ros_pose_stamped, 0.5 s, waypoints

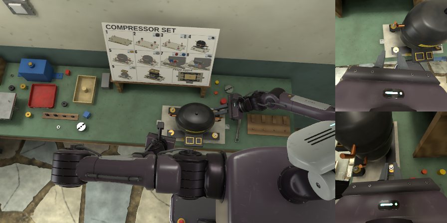R 432 72 58, -2 74 -67, 100 3 0, 12. L 292 305 130, 56 -10 -82, -17 -98 0, 32. Base. Camera -15 275 1339, 32 2 -95, 5 -100 0
right_pose: {position: {x: 0.4317, y: 0.0717, z: 0.0582}, orientation: {x: -0.635, y: -0.657, z: -0.283, w: 0.291}}
right_gripper: {position: 0.0119}
left_pose: {position: {x: 0.2917, y: 0.3052, z: 0.1296}, orientation: {x: 0.950, y: -0.082, z: 0.298, w: 0.028}}
left_gripper: {position: 0.0323}
base: {forward: 0.0000, left: 0.0000, turn_left: 0.000}

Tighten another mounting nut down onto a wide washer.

right_pose: {position: {x: 0.4318, y: 0.0730, z: 0.0594}, orientation: {x: -0.733, y: -0.542, z: -0.332, w: 0.241}}
right_gripper: {position: 0.0000}
left_pose: {position: {x: 0.2916, y: 0.3054, z: 0.1296}, orientation: {x: 0.951, y: -0.082, z: 0.298, w: 0.028}}
